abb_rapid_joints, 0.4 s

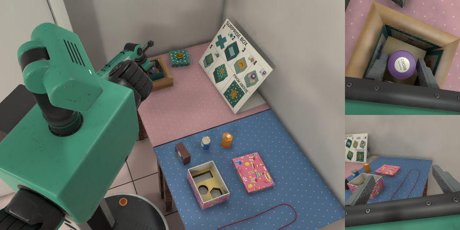R joints 0 27 -19 115 -84 44 -70, 486 -71 1025, 36 93 -7, 93 -35 7, 110. L joints -46 7 83 85 61 -61 -31, -142 767 831, 25 40 -88, 84 -54 0, 55. Torso joints 767. Base. Camera 450 -273 2010, -25 55 -80, 91 41 0
T_ROB_R: MoveAbsJ [-0.3,27.4,-18.9,115.2,-84.2,44.5,-69.7], vmax, fine, tool0;
T_ROB_R: g_MoveTo 110.0;
T_ROB_L: MoveAbsJ [-46.4,6.6,83.4,84.8,60.9,-61.3,-31.4], vmax, fine, tool0;
T_ROB_L: g_MoveTo 54.9;
Set_torso [767.5];
Set_base [0.0,0.0,0.0];

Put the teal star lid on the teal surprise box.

T_ROB_R: MoveAbsJ [-0.3,27.4,-19.0,115.1,-84.3,44.5,-69.8], vmax, fine, tool0;
T_ROB_L: MoveAbsJ [-49.4,7.6,86.1,90.0,61.2,-66.2,-25.7], vmax, fine, tool0;
